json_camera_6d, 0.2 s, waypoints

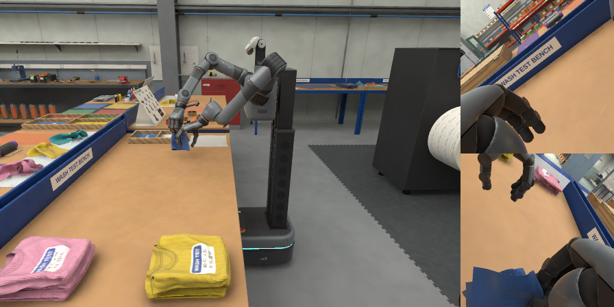R -299 -127 1627, -3 95 31, -36 28 -89, 0, tips 17 44 121, 25 59 125, 6 61 125, -13 54 121. L -220 -49 1428, -18 93 32, 97 12 20, 41, tips 16 -18 123, 26 -76 125, 6 -76 124, -15 -76 121. Base. Camera 606, 1 -94 -35
{"right": {"position": [-0.299, -0.127, 1.627], "rotation": [0.931, 0.141, -0.336, -0.363, 0.276, -0.890], "gripper": 0.000, "thumb": [0.017, 0.044, 0.121], "index": [0.025, 0.059, 0.125], "middle": [0.006, 0.061, 0.125], "ring": [-0.013, 0.054, 0.121]}, "left": {"position": [-0.220, -0.049, 1.428], "rotation": [-0.144, -0.343, 0.928, 0.973, 0.123, 0.196], "gripper": 0.041, "thumb": [0.016, -0.018, 0.123], "index": [0.026, -0.076, 0.125], "middle": [0.006, -0.076, 0.124], "ring": [-0.015, -0.076, 0.121]}, "base": [0.000, 0.000, 0.000]}

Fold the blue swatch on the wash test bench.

{"right": {"position": [-0.306, -0.144, 1.639], "rotation": [0.883, 0.176, -0.434, -0.467, 0.243, -0.850], "gripper": 0.000, "thumb": [0.021, 0.068, 0.109], "index": [0.023, 0.040, 0.117], "middle": [0.006, 0.050, 0.120], "ring": [-0.013, 0.054, 0.121]}, "left": {"position": [-0.220, -0.049, 1.428], "rotation": [-0.146, -0.343, 0.928, 0.973, 0.120, 0.197], "gripper": 0.041, "thumb": [0.016, -0.018, 0.123], "index": [0.026, -0.076, 0.124], "middle": [0.006, -0.076, 0.124], "ring": [-0.015, -0.076, 0.121]}, "base": [0.000, 0.000, 0.000]}
